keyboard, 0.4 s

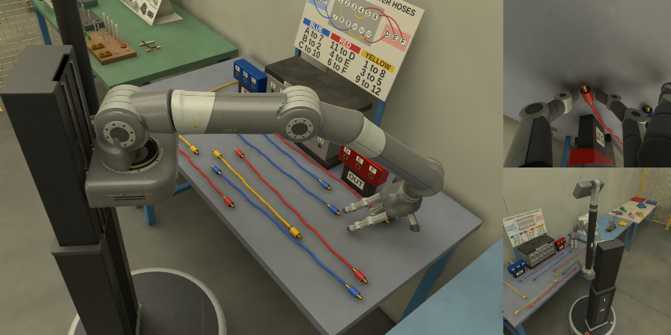R 469 1001 905, -5 94 34, -98 1 -18, 29, tips 0 -27 176, 30 125 157, 0 25 178, -30 123 159. Base. Camera 1026, 3 67 74, 100 -5 0

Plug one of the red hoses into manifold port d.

> x14 thumb 0 6 0 middle 0 -7 0
